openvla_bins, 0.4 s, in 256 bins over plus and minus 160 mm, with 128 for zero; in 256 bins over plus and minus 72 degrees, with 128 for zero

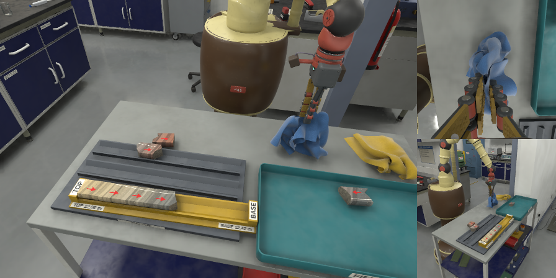R 292 -66 755, -2 74 67, -15 66 -73, 6. Base. Camera 583, 3 -74 -67

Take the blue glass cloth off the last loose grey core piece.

127 160 159 128 128 128 0 128 128 128
